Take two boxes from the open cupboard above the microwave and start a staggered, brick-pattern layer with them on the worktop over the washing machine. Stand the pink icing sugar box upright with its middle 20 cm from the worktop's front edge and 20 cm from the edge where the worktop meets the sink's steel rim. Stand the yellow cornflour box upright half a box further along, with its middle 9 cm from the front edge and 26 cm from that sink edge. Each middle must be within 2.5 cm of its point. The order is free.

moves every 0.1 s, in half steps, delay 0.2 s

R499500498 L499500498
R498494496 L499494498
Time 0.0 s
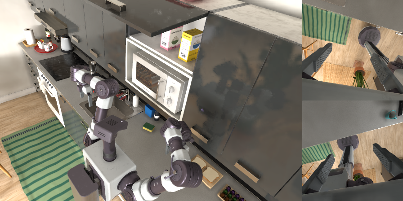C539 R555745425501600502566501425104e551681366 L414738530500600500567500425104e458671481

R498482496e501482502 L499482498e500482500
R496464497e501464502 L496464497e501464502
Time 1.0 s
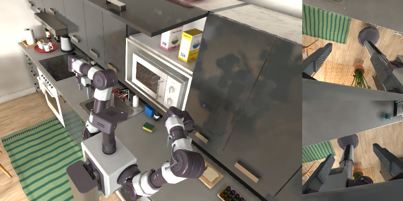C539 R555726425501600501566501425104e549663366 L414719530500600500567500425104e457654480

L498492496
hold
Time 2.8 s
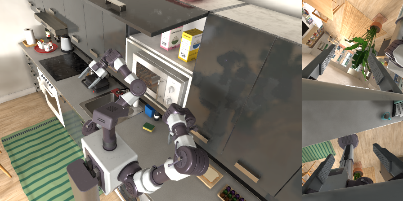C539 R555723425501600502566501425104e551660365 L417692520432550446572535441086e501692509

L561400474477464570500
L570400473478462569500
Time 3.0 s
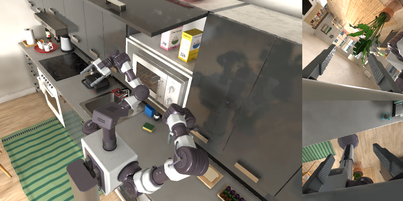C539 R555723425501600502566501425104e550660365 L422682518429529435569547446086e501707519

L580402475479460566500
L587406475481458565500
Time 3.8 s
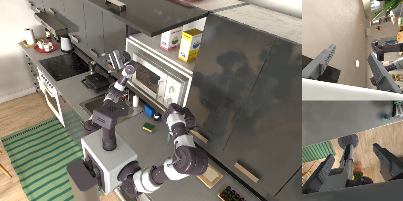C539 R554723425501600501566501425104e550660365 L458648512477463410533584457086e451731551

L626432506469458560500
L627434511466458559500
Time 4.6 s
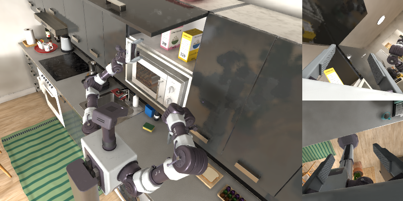C539 R554723426501600501566500425104e550660366 L506624517558441444500568427086e420714548

L610472518451448545500e512406468
L603474517450446541500
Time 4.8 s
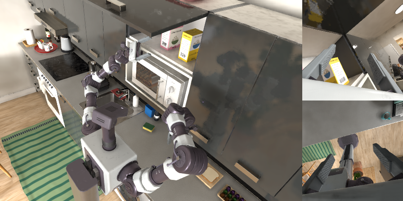C539 R554723426501600501566500425104e550660366 L517621519575444464502556418086e420707546

L597476515448444538500
L591478512449440532500
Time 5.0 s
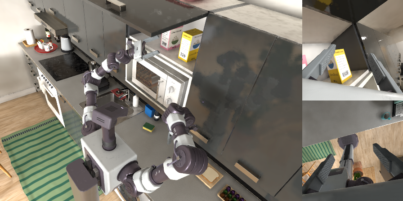C539 R555723426501600501566500425104e550660366 L528619521586451486510543410086e422698543

L584482511448438526500
L576486509451436518500
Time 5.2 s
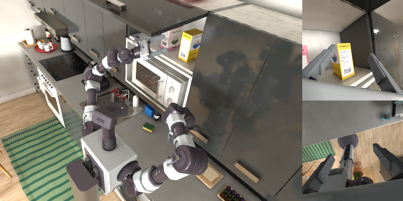C539 R555723426501600501566500425104e550660366 L537617524592462510522529407086e429685536

L566490507455438513500e606376365
L554494507461444508500e605402363
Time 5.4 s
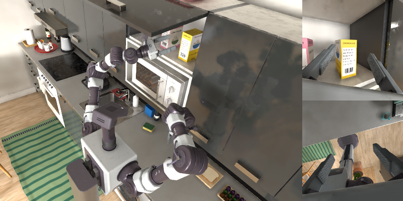C539 R555723426501600501566500425104e550660366 L544617525591469528535519408086e433678532

L535494506472456504500
L516496505482470501500
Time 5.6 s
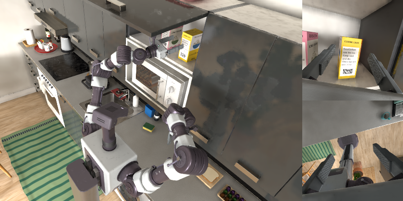C539 R555723425501600501566501425104e551660366 L552616526582481553555506417086e448662513

L500496504
hold
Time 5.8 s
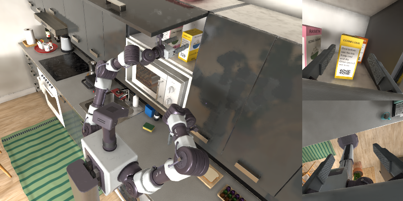C539 R556724425501600502566501425104e551660366 L556616526576485563564501423086e455658505

hold
hold
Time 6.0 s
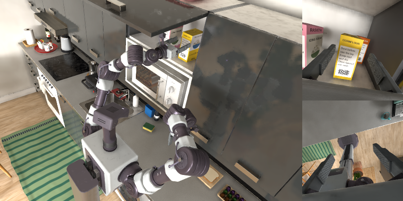C539 R555724425501600502566501425104e550660366 L556616527575486565565500424086e456658503

hold
hold
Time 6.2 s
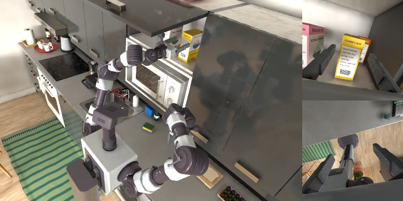C539 R555723425501600501566501425104e550660365 L555616528575486565566499424086e456658503

L499496494
L498496492
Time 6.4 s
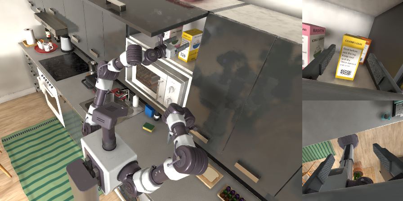C539 R555723425501600501566501425104e550660365 L555616527575486565566499424086e456657503

hold
L494498497
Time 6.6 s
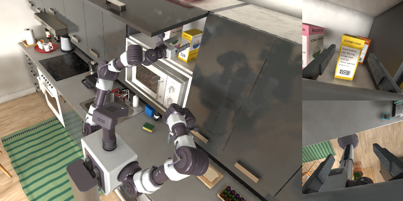C539 R555723425501600502566501425104e550660365 L555616526575486565566500424086e456657503

hold
hold
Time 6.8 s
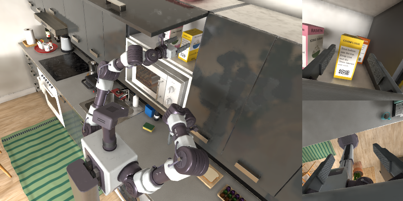C539 R555723425501600502566501425104e550660365 L555616526575486565566500424086e456657503

hold
L508498511
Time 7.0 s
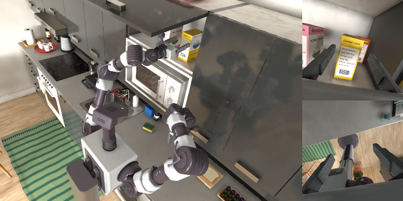C539 R555723425501600501566501425104e550660365 L555616526575486565566500424086e456657502

L523498529
L544498551
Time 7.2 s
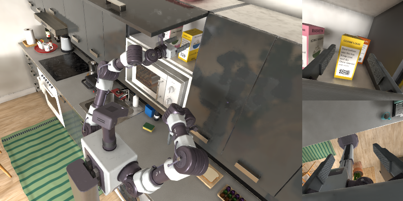C539 R555723425501600501566501425104e551660365 L555615527575486565565500424086e456657503

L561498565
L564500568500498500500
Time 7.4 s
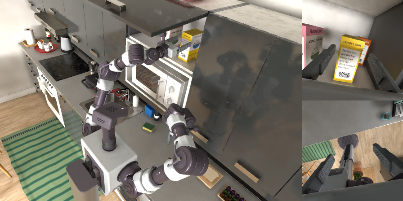C539 R555723425501600502566501425104e551660366 L559615531575486565566500424086e459659504

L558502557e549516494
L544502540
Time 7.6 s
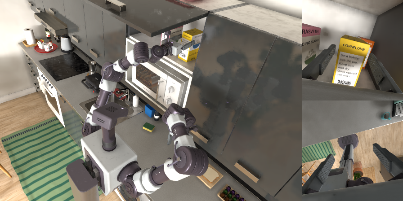C539 R555723425501600501566501425104e551660366 L566615538574487565566499425087e465660504

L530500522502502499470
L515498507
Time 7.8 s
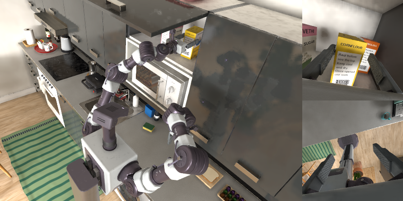C539 R555724426501600501566501425104e550660365 L571616544574487566567500425086e469661503

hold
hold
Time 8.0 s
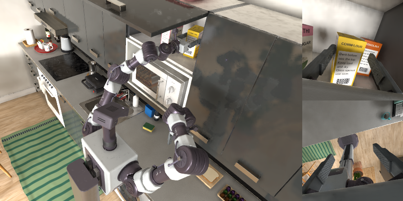C539 R555723425501600501566501425104e550660365 L574616545574486566566500425079e470662503

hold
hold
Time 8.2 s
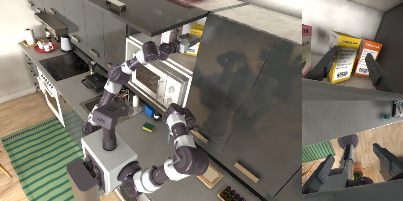C539 R555723425501600501566501425104e550660365 L574616545575486565566500425061e471662503

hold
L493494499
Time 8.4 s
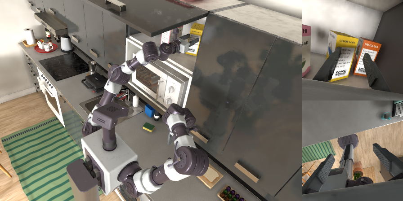C539 R555723425501600502566501425104e550660365 L574616544575486565566500425056e471662503

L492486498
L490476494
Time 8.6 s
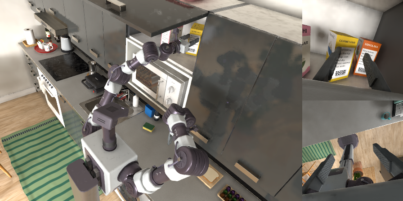C539 R555723425501600501566501425104e550660365 L574616545575486565566500425056e471662503

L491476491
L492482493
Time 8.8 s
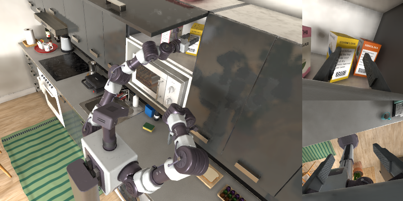C539 R555723425501600501566501425104e550660365 L574614545575486565566500425056e471662501

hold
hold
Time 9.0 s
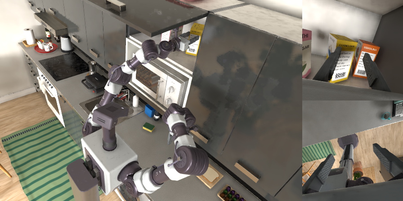C539 R555723425501600501566501425104e550660365 L573612544575486565566500425056e472661499

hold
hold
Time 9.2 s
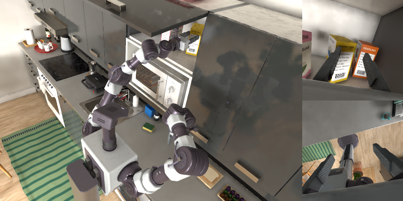C539 R555723425501600502566501425104e550660365 L573612544575486565566500425056e472661499

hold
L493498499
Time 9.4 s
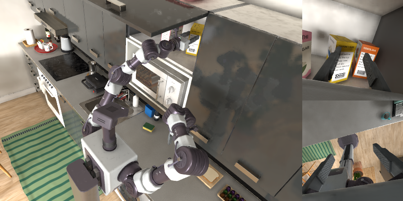C539 R555723425501600501566501425104e550660365 L573612544575486565566500425056e472661499

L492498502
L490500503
